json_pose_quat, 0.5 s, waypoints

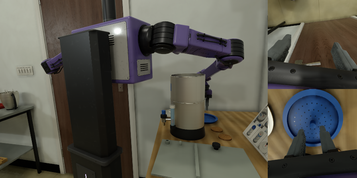R 533 -321 79, 0 0 -100, 21 -98 0, 34. L 326 385 313, 0 0 -100, 0 100 0, 94. Base. Camera -509 -475 398, 82 54 -17, 54 -84 -6
{"right": {"position": [0.533, -0.321, 0.079], "rotation": [0.000, -0.995, -0.104, -0.001], "gripper": 0.034}, "left": {"position": [0.326, 0.385, 0.313], "rotation": [0.001, -0.001, -1.000, 0.001], "gripper": 0.094}, "base": [0.000, 0.000, 0.000]}

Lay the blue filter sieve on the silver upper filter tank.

{"right": {"position": [0.531, -0.322, 0.027], "rotation": [0.000, -0.995, -0.103, -0.002]}, "left": {"position": [0.326, 0.385, 0.312]}, "base": [0.000, 0.000, 0.001]}
